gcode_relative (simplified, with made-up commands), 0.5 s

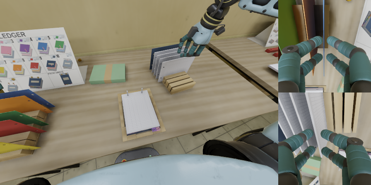R 487 -299 198, 22 10 -97, -97 -4 -23, 12, tips 18 -27 132, 19 1 127, -19 1 127, -19 -27 131. L 426 486 180, 0 0 -100, 100 4 0, 6, tips 19 12 131, 19 -11 131, -19 -11 131, -19 11 131. Base. Camera 125 -12 445, 58 -11 -80, -18 -98 0

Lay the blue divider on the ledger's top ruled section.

T1 G91 G1 X11.6 Y-5.5 Z-23.1 A-2.4 B-3.2 C3.6 S12.7
